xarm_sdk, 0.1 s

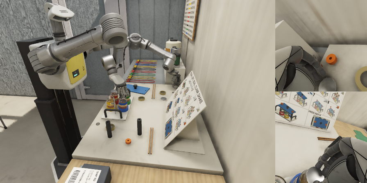R 423 -46 123, 0 -1 -100, 72 -70 1, 21, tips 16 34 133, 26 75 136, 7 69 133, -11 46 61. L 809 359 28, 0 0 -100, -64 -77 0, 40, tips 14 -23 134, 26 -80 135, 7 -80 135, -11 -43 71. Base. Camera 650 -870 583, -13 88 -46, 99 13 -2
right.set_servo_cartesian([422.5, -46.4, 122.8, 179.6, 0.1, 45.7])
right.set_gripper_position(174)
right.move_thumb(16.0, 34.5, 133.3)
right.move_index(26.3, 74.9, 135.7)
right.move_middle(6.6, 68.8, 133.0)
right.move_ring(-10.9, 46.2, 60.8)
left.set_servo_cartesian([808.6, 358.9, 28.0, 179.9, 0.0, -39.9])
left.set_gripper_position(332)
left.move_thumb(14.1, -23.0, 133.9)
left.move_index(25.5, -79.5, 135.0)
left.move_middle(6.5, -79.8, 135.0)
left.move_ring(-10.7, -43.3, 71.4)
base.move(0.0, 0.0, 0.0)

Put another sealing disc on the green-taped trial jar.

right.set_servo_cartesian([422.4, -46.2, 120.9, 179.9, 0.2, 45.8])
right.set_gripper_position(54)
right.move_thumb(16.0, 45.5, 130.0)
right.move_index(24.8, 66.2, 133.6)
right.move_middle(6.6, 68.8, 133.2)
right.move_ring(-10.8, 46.3, 60.8)
left.set_servo_cartesian([808.7, 356.8, 20.4, 179.9, 0.0, -39.9])
left.set_gripper_position(282)
left.move_thumb(14.2, -28.9, 132.8)
left.move_index(25.0, -75.6, 134.5)
left.move_middle(6.5, -75.9, 134.1)
left.move_ring(-10.8, -43.6, 71.0)
